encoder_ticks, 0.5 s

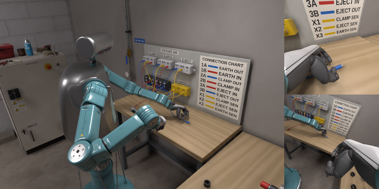R joints -27 59 51 127 103 -80 0, 312 -351 230, -18 39 -91, 91 42 0, 9, tips 18 30 106, 18 65 108, 6 43 74. L joints 55 10 -66 66 7 -51 107, 641 12 27, 28 -50 -82, -87 -49 0, 12, tips 17 -28 107, 18 -65 108, 6 -43 74. Torso joints 316. Base. Camera 116 -1127 790, 17 90 -41, 97 -22 -6
1742,2715,2624,3492,3225,1133,2045,9,18,30,106,18,65,108,6,43,74,2671,2156,1294,2798,2125,1462,3267,12,17,-28,107,18,-65,108,6,-43,74,316,0,0,2048

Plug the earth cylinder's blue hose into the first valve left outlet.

1742,2715,2624,3492,3225,1133,2045,10,18,30,106,17,65,108,6,44,74,2676,2085,1293,2668,2096,1522,3279,12,17,-28,107,18,-65,108,6,-44,74,316,0,0,2048
